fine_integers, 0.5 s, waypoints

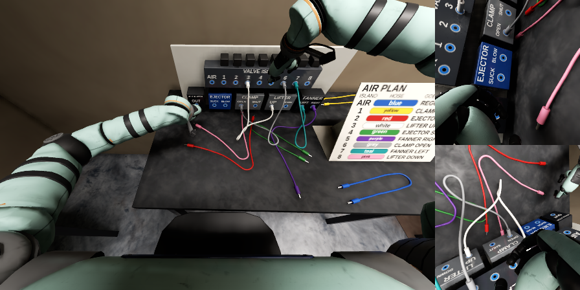R 568 -222 271, 53 -58 -62, 5 75 -66, 12, tips 14 22 90, 14 57 91, 5 36 62. L 552 110 79, 27 31 -91, -80 60 -4, 15, tips 14 -20 90, 14 -59 91, 5 -36 62. Base. Head 0 52. Camera 112 0 548, 54 0 -84, 0 -100 0
56827,-22162,27115,-2040,24225,-9406,1186,1383,2210,9044,1431,5671,9119,502,3640,6226,55235,10954,7896,-12397,24400,2179,1462,1416,-2028,9049,1428,-5866,9141,544,-3634,6219,0,0,0,10,9078

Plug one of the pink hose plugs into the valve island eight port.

54426,-21764,29315,-1534,23491,-5031,1258,1386,2165,9035,1398,5692,9094,501,3651,6247,55836,10155,7496,-12916,23953,2182,1434,1416,-2008,9050,1433,-5831,9136,546,-3645,6103,17,67,0,19,9078
